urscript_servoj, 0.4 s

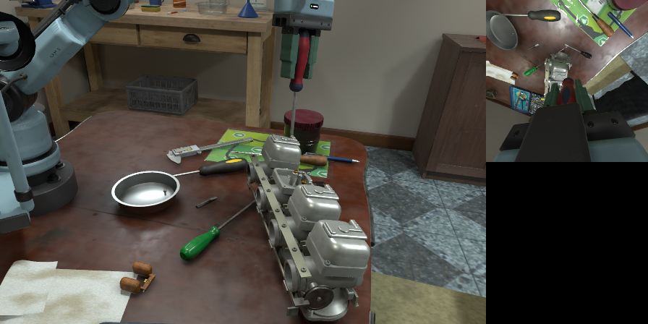R joints 23 50 68 -10 94 -114, 455 -231 254, -13 -13 -98, 99 0 -13, 32. Camera 26 -741 424, 47 74 -48, 85 -52 3
servoj([0.3979, 0.8765, 1.1824, -0.1711, 1.6413, -1.9855])
rq_move(169)

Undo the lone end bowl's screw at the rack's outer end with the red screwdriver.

servoj([0.4093, 0.8669, 1.1844, -0.1356, 1.6363, -1.0391])
rq_move(195)
